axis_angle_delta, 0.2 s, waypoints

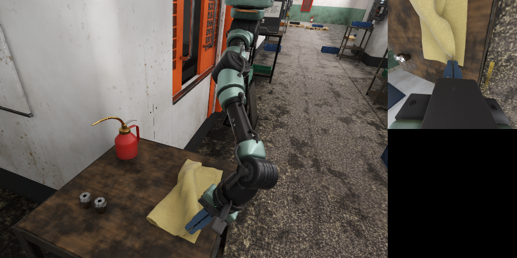R 614 32 914, 4 -49 -87, 15 87 -48, 2. Camera 958 143 1412, -81 -28 -51, -36 93 5

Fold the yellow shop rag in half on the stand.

position: 0.0 0.0 0.0; gripper: 3.4
